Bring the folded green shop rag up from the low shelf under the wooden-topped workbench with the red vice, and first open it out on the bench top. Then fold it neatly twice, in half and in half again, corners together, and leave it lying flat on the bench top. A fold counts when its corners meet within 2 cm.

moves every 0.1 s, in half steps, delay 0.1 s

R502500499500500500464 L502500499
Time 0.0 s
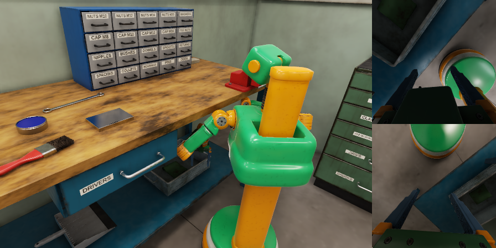C528 R585682540501600500400501499080e633630529 L527709516500600501600500501080e503654470

R501498497499500503500
R500494493496498508500
R500488488493496514500e529492500
R497484485489496524500e538492499
R496482479485494529500e543502493
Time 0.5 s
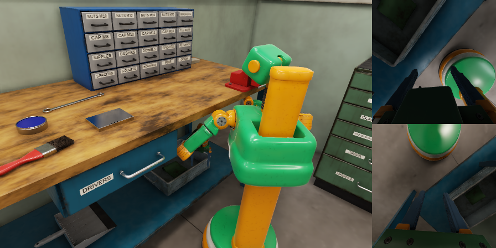C528 R585680539493600496400493498044e636630529 L527709516500600500600500501080e503654470

R496480476484494530500
R496478476484494530500
R496476476482494531500
R496476476482492531500
R497476478485492532500
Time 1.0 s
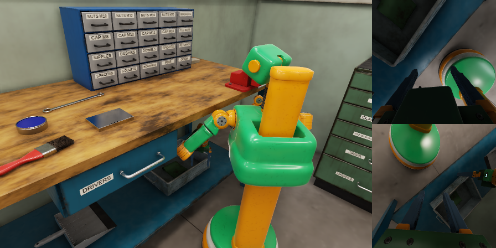C528 R583674533466592480407464496044e648632526 L527709516500600500600500501080e503653470

R497476478483494533500
R497474478482494531500
R497474478482492531500
R499474477484492530500
R499474477484494530500
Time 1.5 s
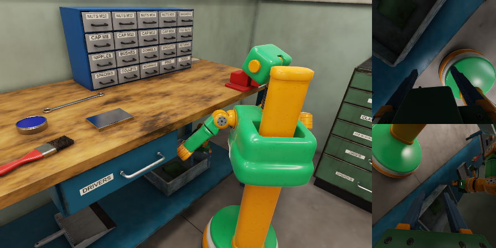C528 R582667527443574464422438498044e655637520 L527709516500600500600500501080e503653470

R499472477483494533500
R499472477483494533500e506528480
R500472478484494530500
R500472478484492530500
R500474478484492530500
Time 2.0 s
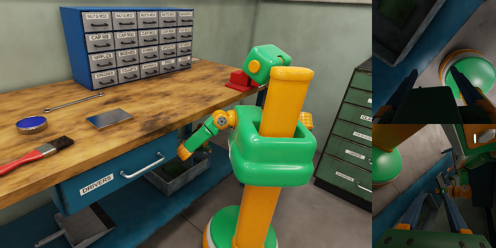C528 R582660521427548451443418505044e659643515 L527709516500600501600500501080e503654470

R501478483488494525500
R501486487492496517500
R500492493
R499496496498500504500
hold
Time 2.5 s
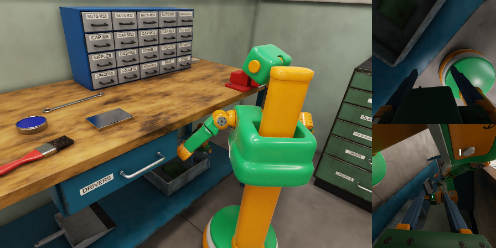C528 R582655518422531445457411511044e659647512 L527709516500600501600500501080e503654470

R502500499500500500500
hold
R501504497 L500502500
R501514497e498512501 L500512500e500512500
R502526499e499526503 L499526498e500528500
R500538500e499538503 L501538497e500540500
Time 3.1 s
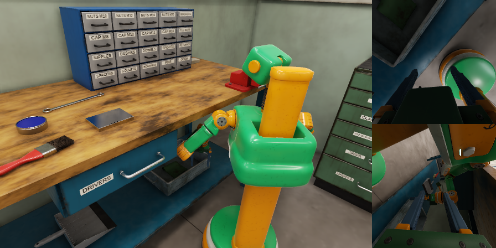C528 R582657518422531445457410511044e659648511 L527710516500600501600500501080e503655470

R500548500e498544501 L502548499e500544500
R502554499e497546499 L500552500e502544499
R502548499e497544499 L500548500e502544499
R501540497e498542501 L502540499e500542500
R501540497e498542501 L502540499e500542500
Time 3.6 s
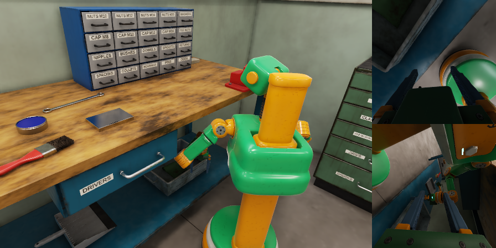C528 R582669518422530445457410511044e659659511 L527723516500600500600500501080e503666470

R502542499e498540501 L499540498e500540500
R500542500e498538501 L499540498e500540500
R499540498e498540501 L500540500e500540500
R501538497e498540501 L500540500e501540502
R502538499e501538502 L500538500e498540501
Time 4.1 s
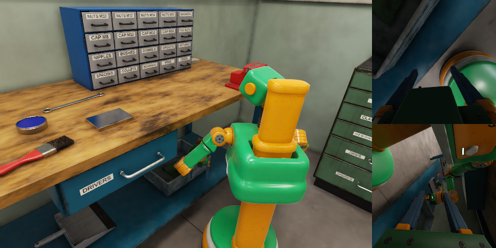C528 R582680518422531445457410511044e658671511 L527734516500600500600500501080e503677470

R502538499e499540503 L500538500e498542501
R502542499e498542501 L500540500e500542500
R500542500e498540501 L502540499e500542500
R499534498e499538503 L502534499e498540501
R501522497e501530504 L500522500e497534502
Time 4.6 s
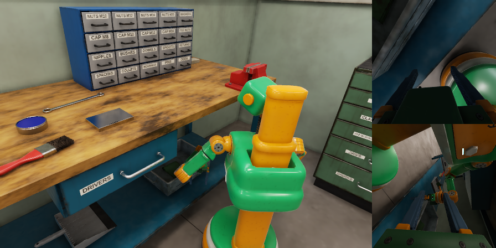C528 R582691518422531445457410511044e659682511 L527745516500600501600500501080e503688470

Re499516503
hold
hold
hold
hold
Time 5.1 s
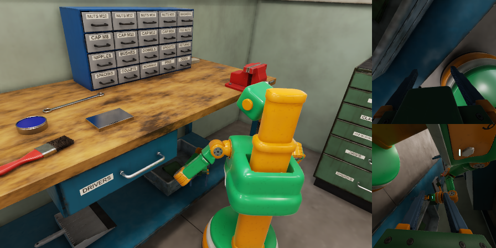C528 R582694518422531445457410511044e659686512 L527747516500600501600500501080e503692471

L499496506504496502500
L495488515508490504500
L490478525512482507500
L485470536513476508500e497500521
L484464544517472511500e489490534
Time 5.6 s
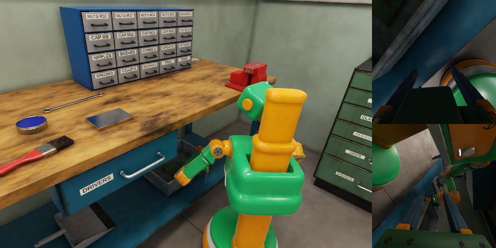C528 R582694518422531445457410511044e659686511 L525744520496600507599504511080e503693471

R500500500 L485462546518472512500e484484537
L484462544518472512500e486484538
L482462545519470511500e489484541
L481464548519470511500e491484542
L481468551519472511500e499486542
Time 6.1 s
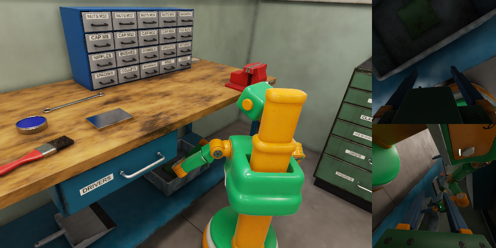C528 R582694518422531445457410511044e659686512 L520734532481596519591510539080e500689482

L478482558519472511500e511498538
L472496566519472511500
L470510575519472511500
L469518580520472513500
L467520581520472513500
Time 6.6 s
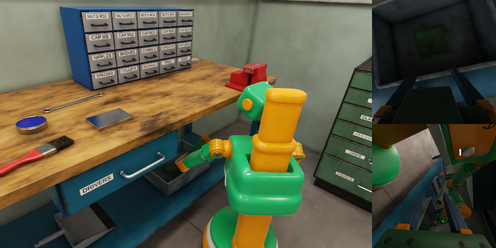C528 R582694518422531445457411511044e659686512 L513732550465590527576511564080e504690493

L470518575519476511500
L478514558515482509500
L488510537512490507500
L494506516507496503500
hold
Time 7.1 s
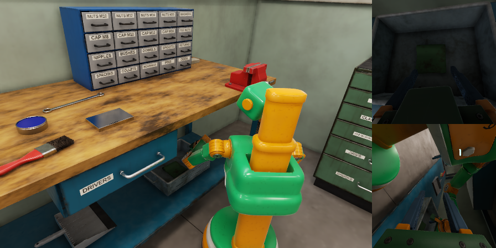C528 R582694518422531445457410511044e659686512 L507736565453583530562508578080e513692502

hold
L502500499
hold
hold
L498516501
L494534506
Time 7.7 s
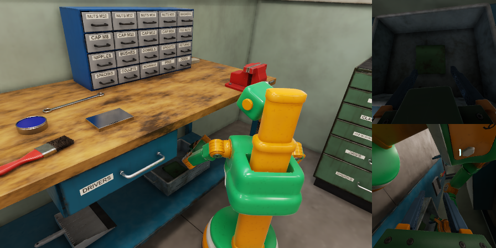C528 R582694518422531445457410511044e659686512 L506736566453583530562507578080e513692502

L492558510
L490574511
L492578510501502502500
L496568508
L499554503
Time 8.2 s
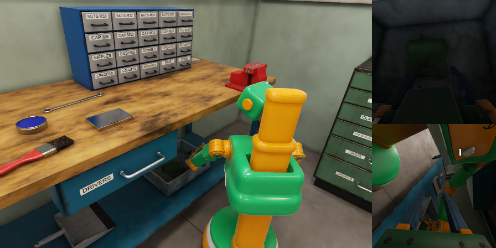C528 R582694518422531445457410511044e659686512 L504754569452582530562508578080e518695502

L500540500
L500528500
L502518499
L502508499
hold
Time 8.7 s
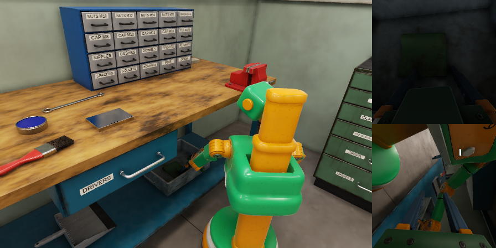C528 R582694518422531445457410511044e659686512 L504762569452582531562507578080e522696504

hold
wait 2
L502510499
hold
hold
L499508496497500499491
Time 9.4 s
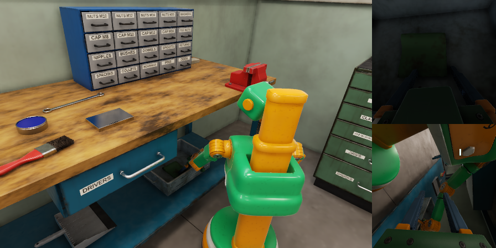C528 R582694518422531445457410511044e659686512 L504762569452582531562506578079e522696503

L496506493
L492504488496500501488
L491504487
R499500498 L491504487497500499490
L490504488
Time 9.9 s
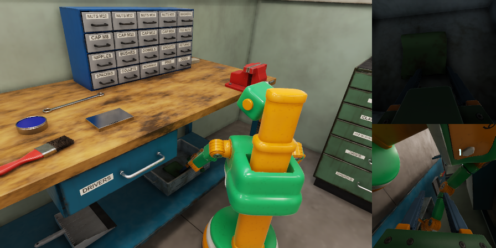C528 R582694518422531445457410511044e659686512 L503762568453582531562506578060e521696502

L491506489500500500490
L492504488
L493506490499500498490
L493506490
L493506490499498498490
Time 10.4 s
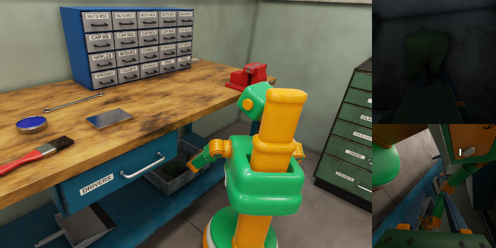C528 R582694518422531445457410511044e659686512 L501762565452582531562507578031e518697500

L492506488
L492506488499500498490
L492506488499500498490
L491506489500500500491
L492506488500500500491
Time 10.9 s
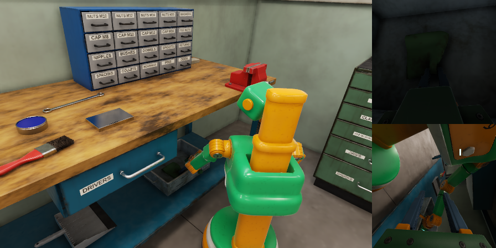C528 R582694518422531445457410511044e659686512 L500762563452582531562507578018e517697498

L492508488499498498493
L491508489499498498494
L493504490499500498500
hold
L497504495
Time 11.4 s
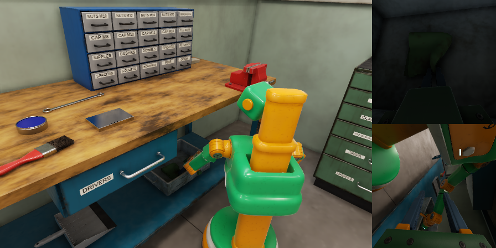C528 R582694518422531445457410511044e659686512 L498762561452582531562507578009e515697496

hold
hold
hold
R499496498 L501502497
R499486498e499486503 L501490497e501488502
R500472500e499470503 L499474498e501472502
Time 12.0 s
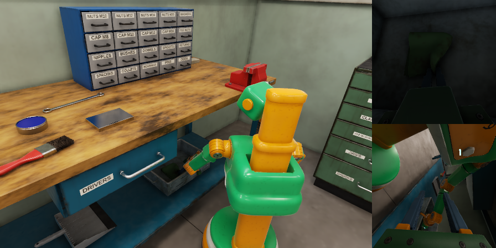C528 R582694518422531445457410511044e659686512 L498762561452582531562507578008e514697495

R502460499e499460503 L500458500e500460500
R501448497e499456503 L502448499e497456499
R501448497e499454503 L501448497e497456499
R501458497e498458501 L499456498e501458502
R502458499e498458501 L500458500e501458502
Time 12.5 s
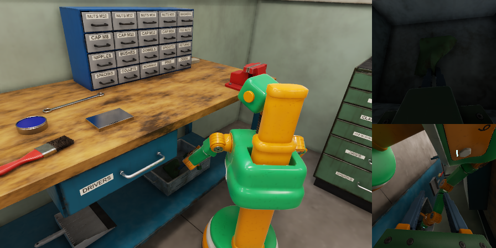C528 R582682518422531445457411511044e659675512 L498751561453583531562507578008e514687495

R500458500e498458501 L500458500e501458502
R499458498e498458501 L500456500e501458502
R501460497e498458501 L500458500e501458502
R502460499e498458501 L502458499e501460502
R502462499e498460501 L502460499e503460501
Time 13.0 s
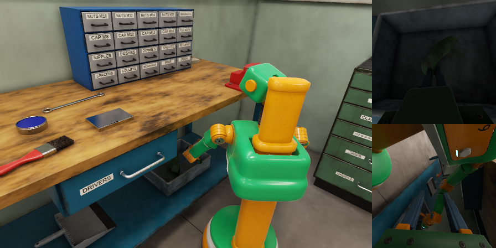C528 R582671518422531445457410511044e659664512 L497739561453583531562507578008e514675495

R501466497e497462499 L499466498e504460502
R501478497e496470498 L499478498e507468503
hold
hold
hold
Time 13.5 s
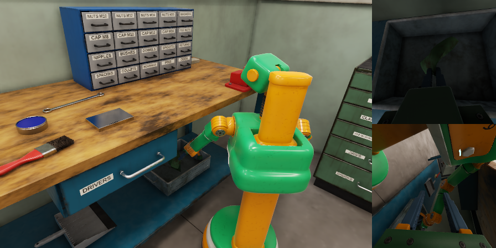C528 R582664518422531445457410511044e659656511 L497732561453583531562507578008e515667495

hold
hold
hold
hold
hold
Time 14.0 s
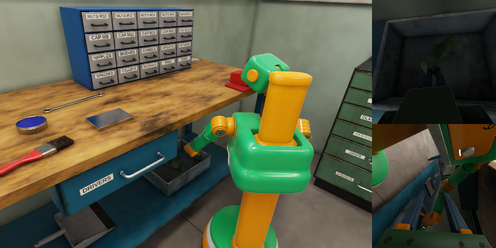C528 R582664518422531445457410511044e659656512 L497733561453583530562507578008e514667495

hold
L503498501e514510496
Le528520489
Le537524487
Le538522489
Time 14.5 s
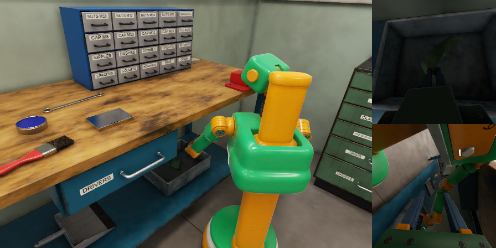C528 R582664518422531445457410511044e659656512 L498732561453583530562507578008e517669494

Le541518492
L500498500e544516495
Le544514498
L501498497
hold
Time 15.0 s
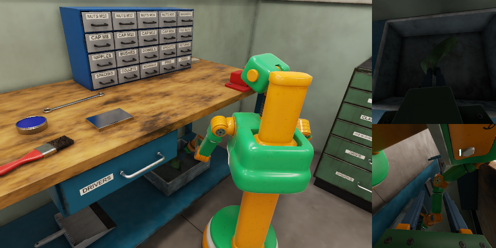C528 R582664518422531445457410511044e659656511 L498732561453583530562507578008e528674492

hold
L500500500
hold
hold
hold
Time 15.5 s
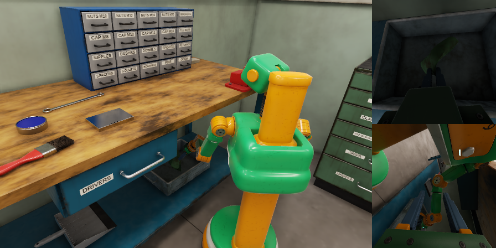C528 R582664518422531445457410511044e659656512 L497733561453583531562507578008e529674492

R509500496 L496482498505498504500
R523500492 L491462494510498508500
R540500488 L482436488517496511500
R552500485 L473418482522494515500
R554500484 L466422463521490517500
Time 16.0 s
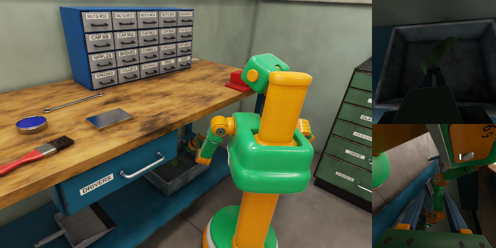C528 R587664517422531445457410511044e662655509 L496725560449578535561504579008e528675487

R548500485 L459438441517486515500
R539500486 L452462419510482512500
R531500489 L448478403508480512500
R529500490 L447486394505478511500
R529500490 L448488395504476509500
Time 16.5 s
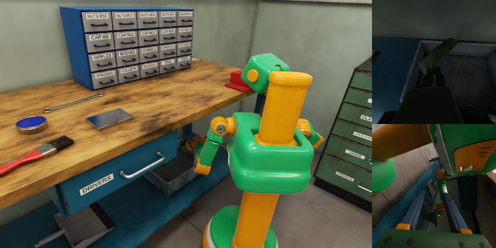C528 R599664514422530445457410511044e670653503 L485710542435566539551500586008e525675468

R528500491 L449490397504476509500
R526500492 L453490404502480511500
R520500494 L463492426501484509500
R513500494 L477494450502488506500
L488498474
